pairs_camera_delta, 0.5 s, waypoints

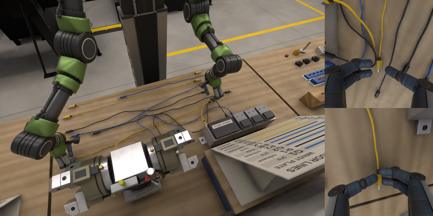R -393 222 664, 8 70 71, 33 65 -68, 4, tips 0 -10 128, 12 9 131, -12 12 131. L 256 -59 811, 12 70 71, -47 -59 66, 24, tips 0 21 130, 12 -20 131, -12 -20 131. Base. Camera 691, -1 -55 -84

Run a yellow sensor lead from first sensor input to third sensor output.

R: position x=-69 y=+14 z=-9 grip=-4 thumb thumb_x=+0 thumb_y=+9 thumb_z=-5 index index_x=+0 index_y=-10 index_z=-6 middle middle_x=+0 middle_y=-13 middle_z=-9 | L: position x=-59 y=+18 z=-28 rotation rx=-1.2 ry=+1.0 rz=+1.0 grip=-1 thumb thumb_x=+0 thumb_y=+1 thumb_z=+0 index index_x=+0 index_y=+0 index_z=+0 middle middle_x=+0 middle_y=+0 middle_z=+0 | base forward=+0 left=+0 turn_left=+0.0
